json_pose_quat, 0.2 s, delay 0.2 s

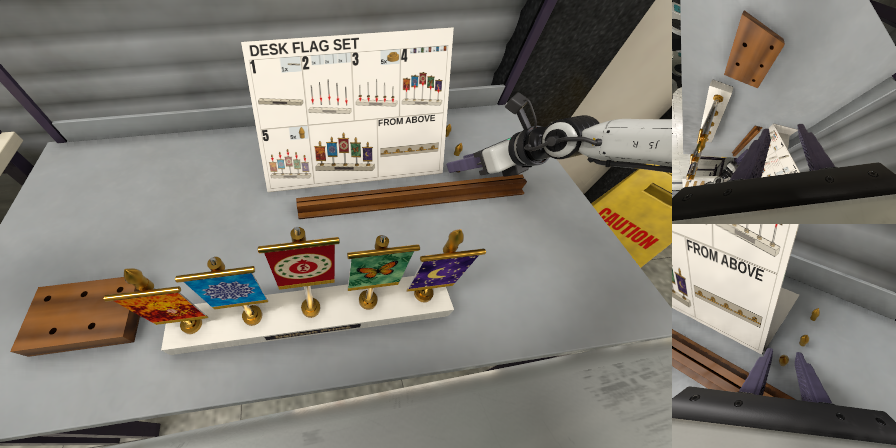R 629 -400 25, 61 20 -77, 31 -95 0, 41. L 462 411 263, 42 -53 -74, 78 62 0, 51. Base. Head -10 55. Camera 141 -12 554, 56 -10 -82, -17 -99 0
{"right": {"position": [0.629, -0.400, 0.025], "rotation": [0.053, -0.928, -0.149, -0.337], "gripper": 0.041}, "left": {"position": [0.462, 0.411, 0.263], "rotation": [0.323, 0.405, 0.841, -0.158], "gripper": 0.051}, "base": [0.000, 0.000, 0.000], "head": [-0.172, 0.960]}

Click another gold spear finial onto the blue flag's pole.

{"right": {"position": [0.629, -0.401, 0.022], "gripper": 0.001}}
